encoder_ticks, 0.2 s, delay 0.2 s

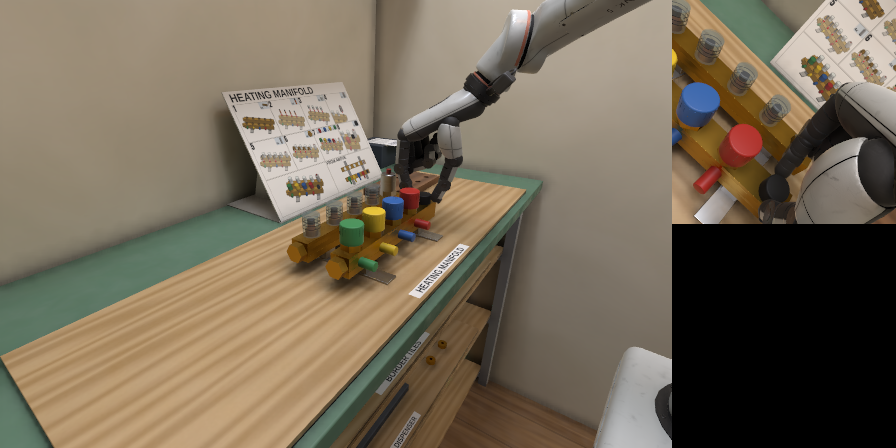R joints 25 -4 117 22 52 -77, 549 -113 86, -1 1 -100, 95 30 -1, 15, tips 21 41 177, 22 90 178, 10 64 88, -14 60 80, -31 59 72. Torso joints 325. Base. Camera 209 499 321, 63 -66 -41, -73 -68 -2
2336,2005,3375,2299,2640,1168,15,21,41,177,22,90,178,10,64,88,-14,60,80,-31,59,72,325,0,0,2048

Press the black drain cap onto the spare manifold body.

2332,1984,3331,2244,2698,1212,28,21,30,177,22,102,178,10,63,94,-14,57,89,-31,57,76,325,0,0,2048
